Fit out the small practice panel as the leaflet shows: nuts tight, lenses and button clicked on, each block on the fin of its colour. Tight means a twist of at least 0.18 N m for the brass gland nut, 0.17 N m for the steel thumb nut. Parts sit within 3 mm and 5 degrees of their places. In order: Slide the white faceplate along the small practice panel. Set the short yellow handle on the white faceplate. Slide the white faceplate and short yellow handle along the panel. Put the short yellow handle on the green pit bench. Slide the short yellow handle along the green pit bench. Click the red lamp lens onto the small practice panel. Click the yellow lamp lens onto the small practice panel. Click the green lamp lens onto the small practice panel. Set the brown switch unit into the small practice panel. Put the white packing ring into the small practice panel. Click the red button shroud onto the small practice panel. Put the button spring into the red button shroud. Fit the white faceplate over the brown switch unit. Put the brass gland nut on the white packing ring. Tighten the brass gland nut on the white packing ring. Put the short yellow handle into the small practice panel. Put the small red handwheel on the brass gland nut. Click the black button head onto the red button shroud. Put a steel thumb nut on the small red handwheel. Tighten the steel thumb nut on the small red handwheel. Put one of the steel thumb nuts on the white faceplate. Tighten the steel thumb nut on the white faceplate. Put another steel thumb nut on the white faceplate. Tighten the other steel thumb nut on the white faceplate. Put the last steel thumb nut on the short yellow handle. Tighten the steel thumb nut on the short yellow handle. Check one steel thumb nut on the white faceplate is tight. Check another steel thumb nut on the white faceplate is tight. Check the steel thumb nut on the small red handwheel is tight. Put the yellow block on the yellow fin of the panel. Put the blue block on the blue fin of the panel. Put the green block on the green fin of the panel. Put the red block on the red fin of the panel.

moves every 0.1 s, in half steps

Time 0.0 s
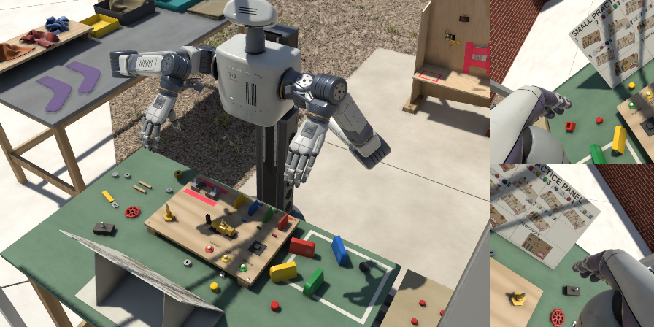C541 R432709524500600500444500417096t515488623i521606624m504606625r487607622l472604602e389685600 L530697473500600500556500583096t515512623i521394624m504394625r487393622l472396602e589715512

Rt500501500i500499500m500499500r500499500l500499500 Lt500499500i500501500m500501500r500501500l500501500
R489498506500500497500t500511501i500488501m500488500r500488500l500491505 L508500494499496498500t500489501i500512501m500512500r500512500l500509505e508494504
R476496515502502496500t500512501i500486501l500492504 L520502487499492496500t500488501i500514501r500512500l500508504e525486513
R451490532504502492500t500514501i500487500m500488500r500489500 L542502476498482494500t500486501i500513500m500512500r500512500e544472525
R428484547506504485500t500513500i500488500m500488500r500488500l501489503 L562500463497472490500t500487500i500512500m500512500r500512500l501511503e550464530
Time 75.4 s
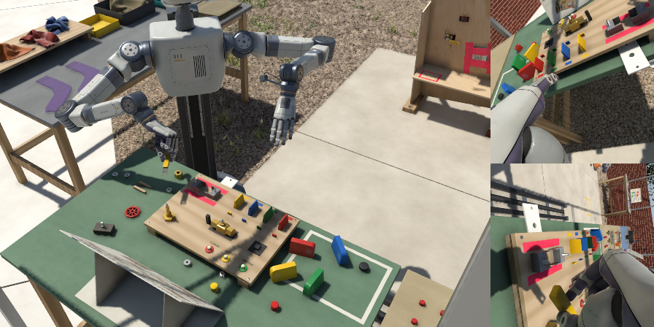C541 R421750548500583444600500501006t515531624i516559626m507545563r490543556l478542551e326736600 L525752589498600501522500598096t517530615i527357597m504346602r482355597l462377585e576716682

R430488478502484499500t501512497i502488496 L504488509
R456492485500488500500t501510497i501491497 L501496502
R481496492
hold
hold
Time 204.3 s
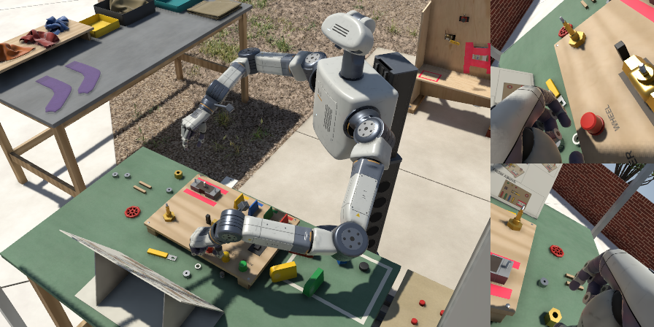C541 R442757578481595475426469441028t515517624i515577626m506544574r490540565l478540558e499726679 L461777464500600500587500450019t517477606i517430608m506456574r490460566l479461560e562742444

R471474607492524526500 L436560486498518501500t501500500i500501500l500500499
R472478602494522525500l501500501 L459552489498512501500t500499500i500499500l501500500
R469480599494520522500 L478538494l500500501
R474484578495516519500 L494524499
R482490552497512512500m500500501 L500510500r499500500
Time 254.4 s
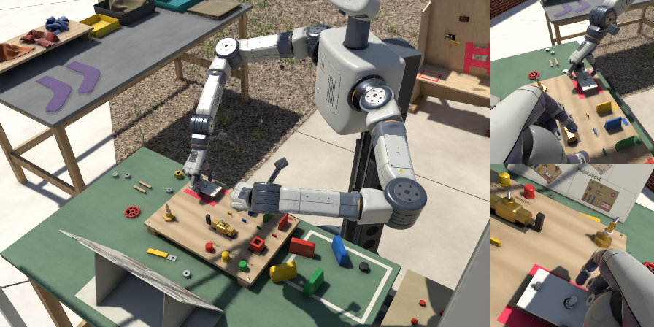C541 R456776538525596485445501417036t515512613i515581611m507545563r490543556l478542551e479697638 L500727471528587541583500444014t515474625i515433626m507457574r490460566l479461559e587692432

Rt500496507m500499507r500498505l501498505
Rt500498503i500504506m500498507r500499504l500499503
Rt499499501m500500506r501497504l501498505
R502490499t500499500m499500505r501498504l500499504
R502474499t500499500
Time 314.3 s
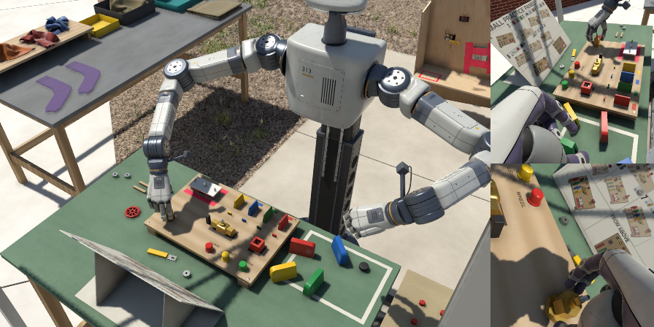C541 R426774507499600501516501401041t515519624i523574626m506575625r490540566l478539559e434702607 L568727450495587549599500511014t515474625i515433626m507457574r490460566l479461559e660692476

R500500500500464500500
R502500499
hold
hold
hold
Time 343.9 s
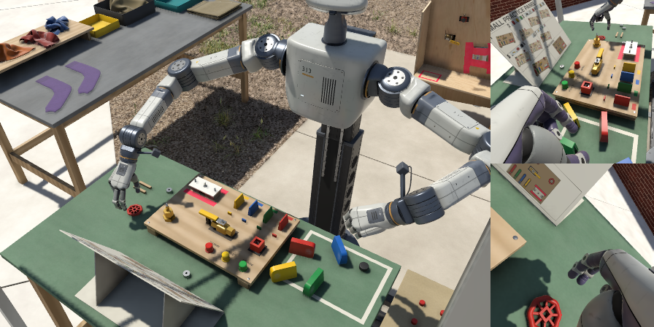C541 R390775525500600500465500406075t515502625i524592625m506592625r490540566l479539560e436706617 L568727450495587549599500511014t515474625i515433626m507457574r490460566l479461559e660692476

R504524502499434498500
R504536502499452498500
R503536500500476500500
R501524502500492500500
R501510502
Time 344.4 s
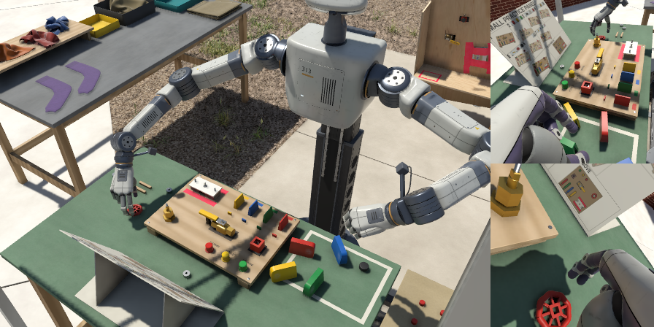C541 R391782525501600500498500400075t515502625i524592625m506592625r490540566l479539560e438712610 L568727450495587549599500511014t515474625i515433626m507457574r490460566l479461559e660692476

hold
R500500500
hold
R500504500i500499500
R500514503500502503500t500505500i500497500m500497499r500500499l500500499
R500526503t500501500i500499500m500499500r501500500l500500499
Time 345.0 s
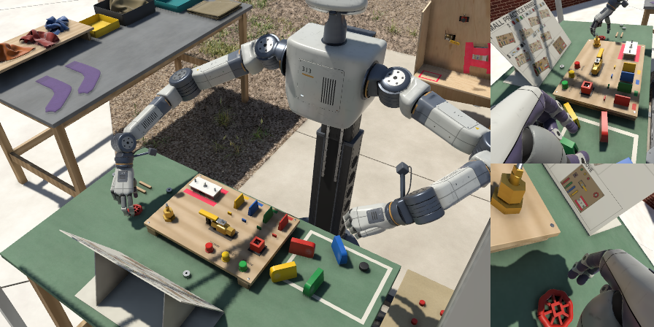C541 R391783526500600500497500400073t515503625i524591625m506591625r490540566l479539560e438713610 L568727450495587549599500511014t515474625i515433626m507457574r490460566l479461559e660692476

R500534503t500504500i500497500m500497500r500500499
R500534500t500501499r500500501l500500501
R500526500t500503500r499500500l501500500
R499514498t499500500
R501510502
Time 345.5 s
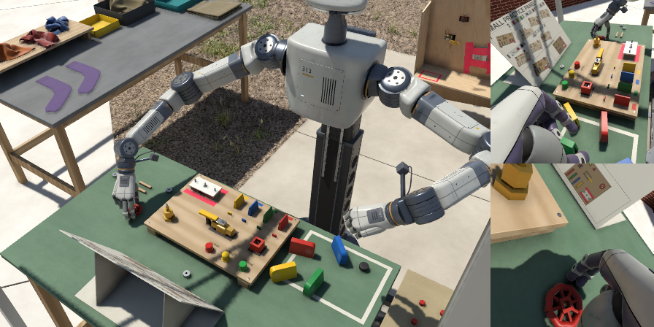C541 R391789526500600499497499400067t516505624i524588625m507588625r490540566l479539559e439716608 L568727450495587549599500511014t515474625i515433626m507457574r490460566l479461559e660692476

hold
hold
Rt500504500i500496500m500497500
Rt500505500i500494500m500495500
hold
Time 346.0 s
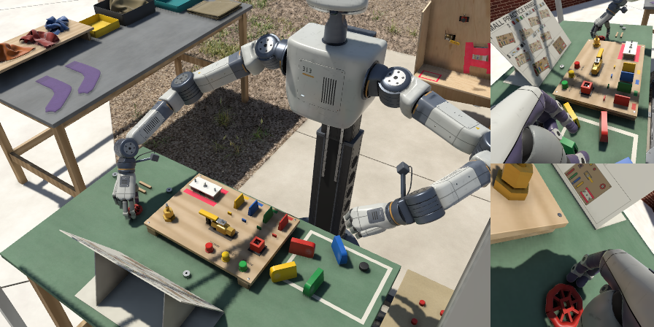C541 R391789526499600499497499400065t515505624i524584625m506587625r490540566l479539559e439716608 L568727450495587549599500511014t515474625i515433626m507457574r490460566l479461559e660692476

Rt500506500i500495500m500495500
R500510500i500495500m500495500
Ri500495500
Rt500501500i500495500m500496500
R500506500i500495500m500496500
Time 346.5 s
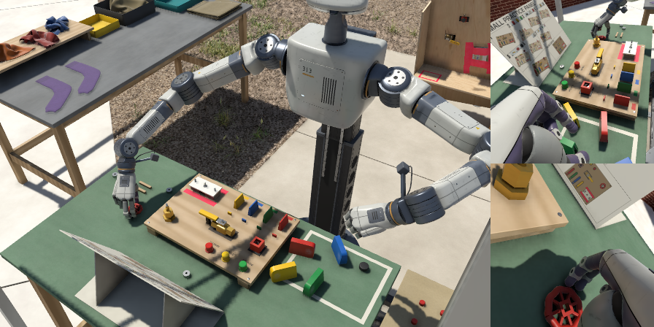C541 R391789526499600500497499400058t515506624i524578625m506581625r490540566l479539559e439716608 L568727450495587549599500511014t515474625i515433626m507457574r490460566l479461559e660692476

R500498500i500495500m500496500
R501486502i500495500m500496500
R501470502i499500500m500496501
R500456500i500501500m500496501
R500450500m500496500
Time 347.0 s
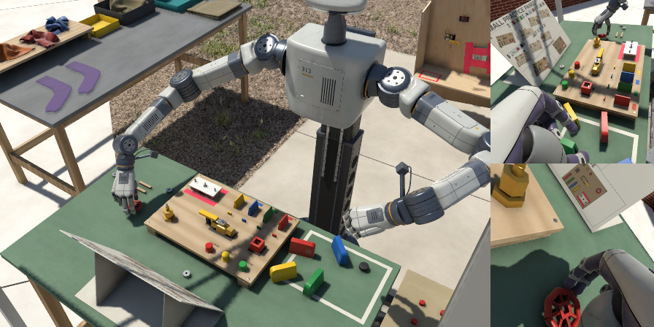C541 R391784526500600500497499400054t515506624i523575625m506575626r490540566l479539559e438713611 L568727450495587549599500511014t515474625i515433626m507457574r490460566l479461559e660692476

R500464500t500502500m500499500
Rt500507500i500497499m500498499
Rt500504500i500497500m500498500
Rt500507500i500495500m500495500
Rt500506500
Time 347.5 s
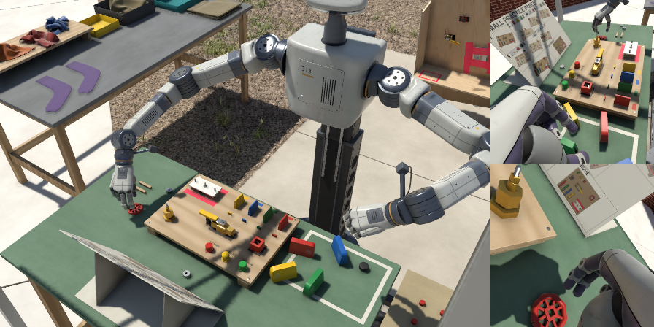C541 R391780526500600499497499400045t515512624i524572625m506571625r490540566l479539559e438711612 L568727450495587549599500511014t515474625i515433626m507457574r490460566l479461559e660692476

Rt500506500i500495500m500495500
R501492502t500493500i500516500m500518500e495490504
R501478502t499486500i500522500m500524500
R500472500
R500482500
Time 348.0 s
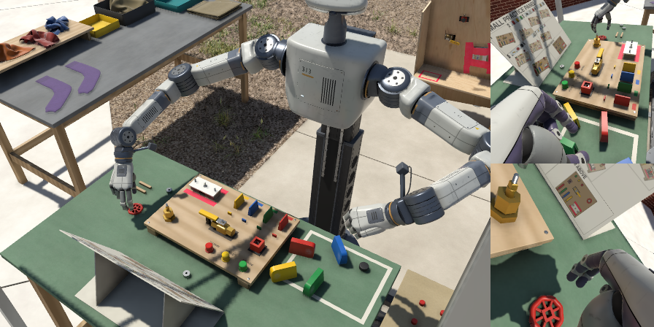C541 R391776526500600499497499400070t515505624i524589625m506589625r490540566l479539559e437709613 L568727450495587549599500511014t515474625i515433626m507457574r490460566l479461559e660692476

hold
Ri500501500
hold
R501502502
R502508506500490500500
R503518508502480499500
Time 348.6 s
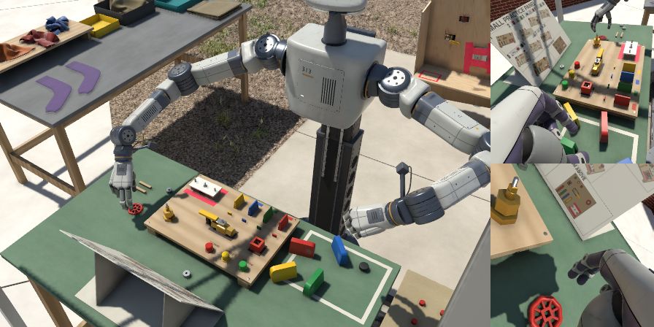C541 R391776527500600500499500400075t514502624i524592625m506592625r490540566l479539559e437709613 L568727450495587549599500511014t515474625i515433626m507457574r490460566l479461559e660692476

R502532506502482499500
R501540502500490500500
R500532500
hold
R500500500
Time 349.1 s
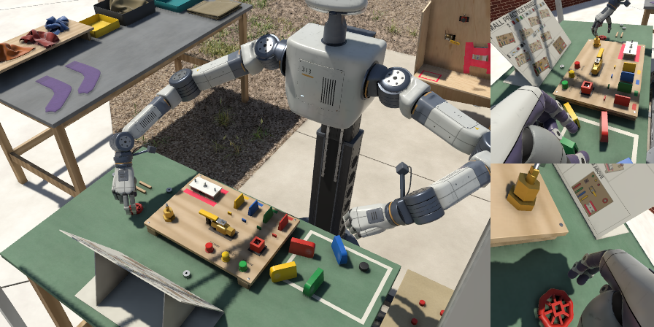C541 R391783527500600500508500400075t514502624i524592625m506592625r490540566l479539559e438713610 L568727450495587549599500511014t515474625i515433626m507457574r490460566l479461559e660692476

hold
hold
R500510500t501503500i500499500m500499500
R500520503502500499500t501508500i500496500m500497500r500500499l500500499
R501528502t500503500i500498500m500499500r501500500l500500501
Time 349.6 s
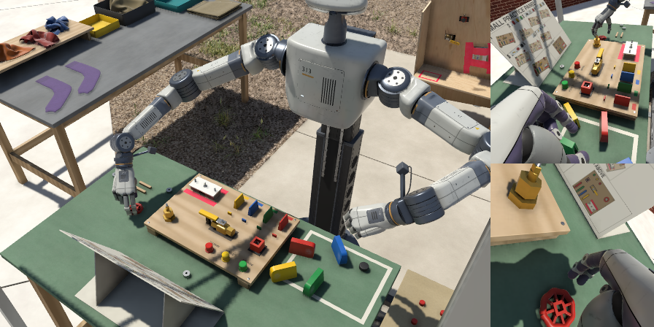C541 R391785527500600500508500400070t515505624i524590625m506591625r490540566l479539559e438714609 L568727450495587549599500511014t515474625i515433626m507457574r490460566l479461559e660692476

R500530503t500507500i500496500m500496500r500500499l500500499
R501526502t500498500i500499500m500498500r500500501l500500501
R500518500t500498500
R500508500
hold
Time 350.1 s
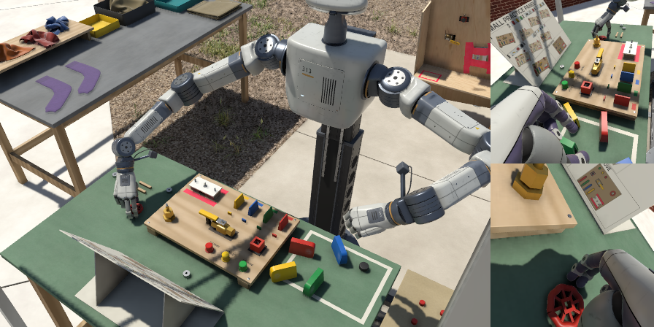C541 R392789528500600500508500400066t515506624i524588625m506587625r490540566l479539560e439716607 L568727450495587549599500511014t515474625i515433626m507457574r490460566l479461559e660692476

hold
Rm500501501
Rm500502501
Rt500505500i500495500m500495501
hold
Rt500505500i500495500
Rt500505500i500495500m500495500
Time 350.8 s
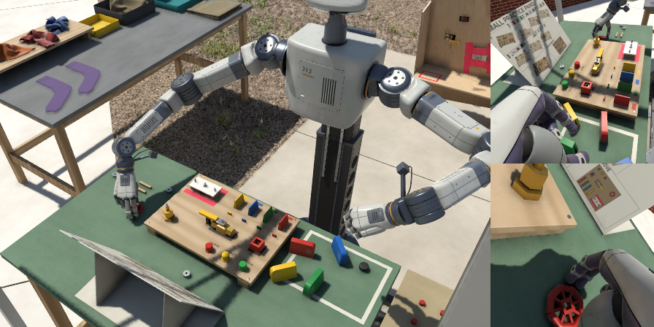C541 R392789527500600499508499400059t515510624i524583625m506585625r490540566l479539560e439716607 L568727450495587549599500511014t515474625i515433626m507457574r490460566l479461559e660692476

Ri500495500m500495500
Rt500504500i500495500
R500504503t500499500i499500500m500495500
R498498501t500499500i500501500
R498488501m500495500
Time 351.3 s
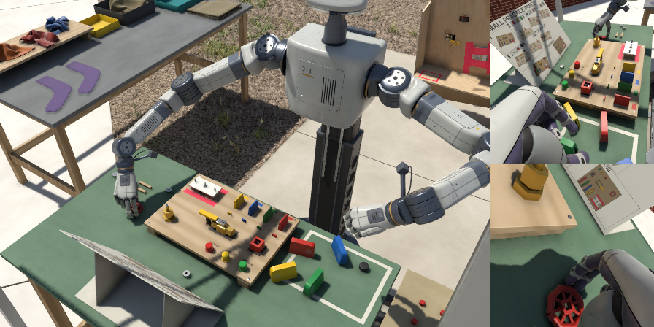C541 R392789527500600500508500400055t515511624i523581625m506581625r490540566l479539560e439716607 L568727450495587549599500511014t515474625i515433626m507457574r490460566l479461559e660692476

R497472500t500502500i500499500m501500500
R499458498t500507500i500497500m500499500r500500499l500500499
R499452498t501511499i500495499m500498499r500500497l501500497
R500462500m500496499e491478512
Rt500509499i499495500m500494499r500500497l501501497e495484506
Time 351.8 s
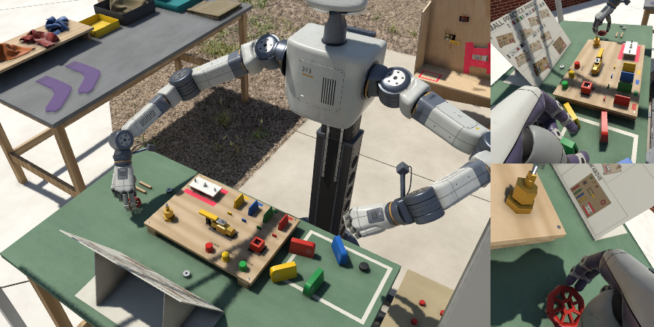C541 R391780527500600500508500400052t515513624i524580625m506581625r490540564l479539557e437712610 L568727450495587549599500511014t515474625i515433626m507457574r490460566l479461559e660692476

Rr500500497l501500497
R500500500r500500497l500500498
Rr500500497l500500498
R500496500
R502482499m500495499r500501497l500501498
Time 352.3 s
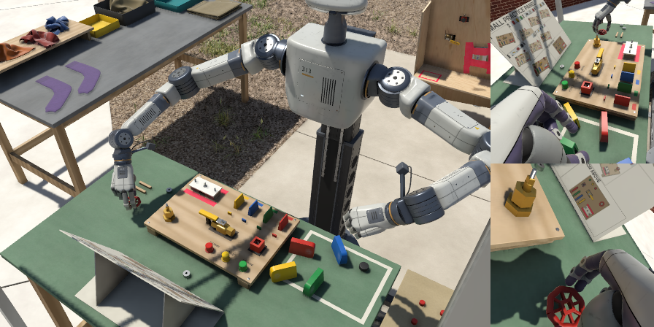C541 R391780527500600500508500400051t515513624i524579626m506580625r490540560l479540554e437711610 L568727450495587549599500511014t515474625i515433626m507457574r490460566l479461559e660692476

R506464495499498498500
R529442485498496497500
R555432473499494496500r500501498l500501498
R578430461498492494500
R587438452498490491500
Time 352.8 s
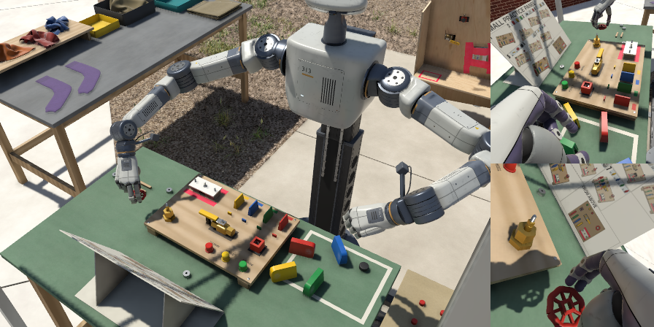C541 R401766522503600499511499401051t515513624i524579626m506580625r490541556l478541551e436706614 L568727450495587549599500511014t515474625i515433626m507457574r490460566l479461559e660692476

R590448447497490490500r499502499
R593456444499490488500e496490485
R588470448498492491500
R579482452498492491500
R557500466498494494500
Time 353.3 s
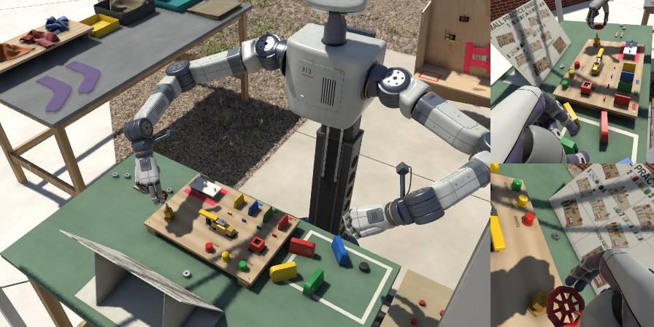C541 R423757509511599498519496402051t515513624i524579626m506580625r490543556l478541551e435705611 L568727450495587549599500511014t515474625i515433626m507457574r490460566l479461559e659692476

R528514484499496496500
R509514496
R502508499
hold
hold
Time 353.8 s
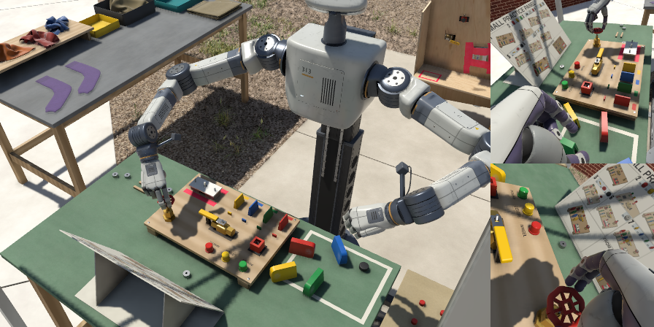C541 R427759507513599498520495402051t515513624i524579626m506580625r490543556l478541551e436706609 L568727450495587549599500511014t515474625i515433626m507457574r490460566l479461559e659692476

hold
R500502497502500499500
R500504497503500498500
R499508498
R497512500
R498516501
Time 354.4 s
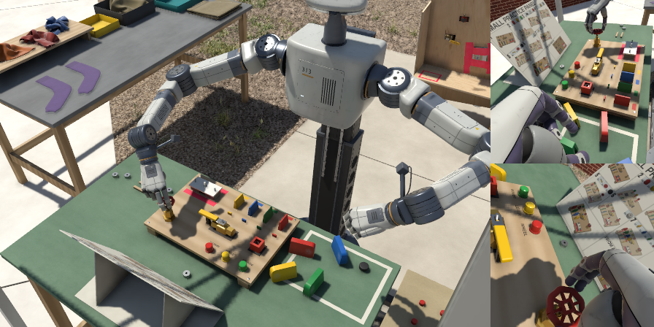C541 R427760507514599500520497402051t515513624i524579626m506580625r490543556l478541551e436707608 L568727450495587549599500511014t515474625i515433626m507457574r490460566l479461559e660692476

R500518500
R500516500
R502514499
R502512499
R500512500
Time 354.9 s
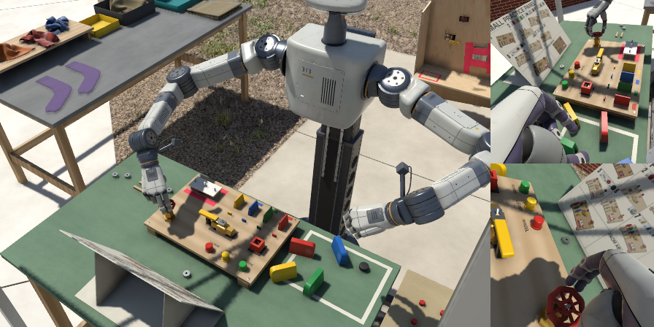C541 R427764507514599499520497402051t515513624i524579626m506580625r490543556l478541551e436709607 L568727450495587549599500511014t515474625i515433626m507457574r490460566l479461559e660692476

R500510500
R500508500
R500504500
hold
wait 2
Lt500504500i500494501m499500504
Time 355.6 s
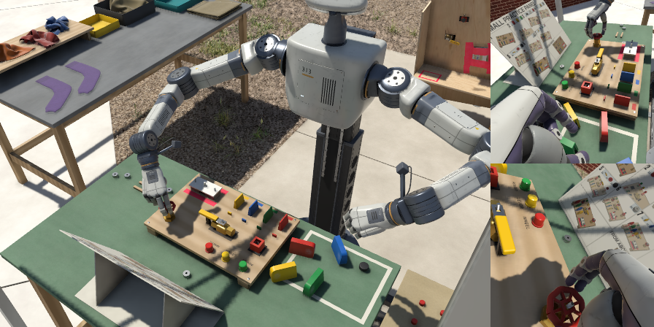C541 R427766507514599499520497402051t515513624i524579626m506580625r490543556l478541551e437709607 L568727450495587549599500511014t515474625i515433626m507457574r490460566l479461559e660692476

R500500500 Lt499515502i500482502m499496521
Lt500529501i502471501m498475543
Lt500533498i506471498m499450545
Lt501523496i506480496m500442527
Li506490497m502464507
